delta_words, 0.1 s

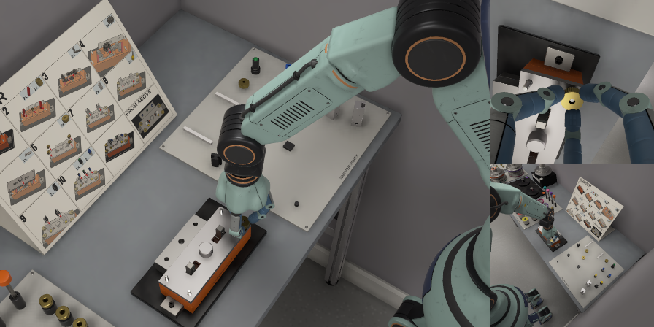R -1 1078 645, 0 100 0, 68 0 -73, 20, tips 0 -18 146, 16 8 146, -16 10 147. Base. Camera 1153, 0 81 58, 100 0 0

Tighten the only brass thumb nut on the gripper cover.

R away 1 cw 27 close 15t500507498i490496496m510492495
